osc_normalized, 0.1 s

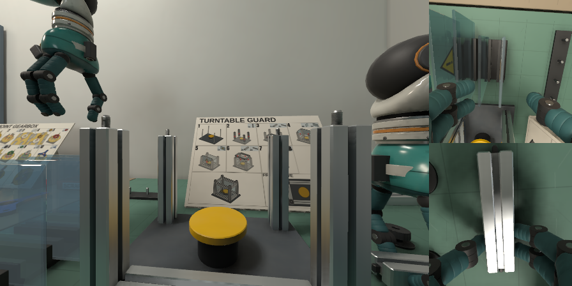R 386 -209 25, 0 0 -100, -100 0 0, 24, tips 0 -22 145, 12 19 147, -12 19 146. L 448 314 236, 0 0 -100, 100 1 0, 56, tips 0 37 145, 12 -35 146, -12 -36 147. Base. Head 6 0. Camera 191 9 173, 100 10 0, 10 -100 0

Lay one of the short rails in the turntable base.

[0.002, 0.000, 0.050, 0.000, 0.000, 0.000, 0.86, 0.000, 0.000, 0.000, 0.000, 0.000, 0.000, 0.000, 0.000, 0.000, 0.000, 0.000, 0.000, 0.000, 0.000, 0.000, 0.12, 0.000, 0.000, 0.000, 0.000, 0.000, 0.000, 0.000, 0.000, 0.000, 0.000, 0.000, 0.000, 0.000, 0.000]
